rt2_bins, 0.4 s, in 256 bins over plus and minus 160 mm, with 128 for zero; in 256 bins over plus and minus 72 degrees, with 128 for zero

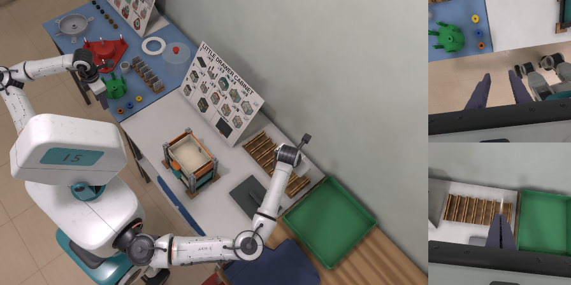R 655 -423 247, 45 -9 -89, -19 -98 1, 2. L 349 339 247, 0 0 -100, -18 -98 0, 44. Base. Camera 30 -464 1402, 37 26 -89, 65 -76 5

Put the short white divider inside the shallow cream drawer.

0 79 208 138 128 128 128 254 128 128 128 128 128 128 167 128 128 128
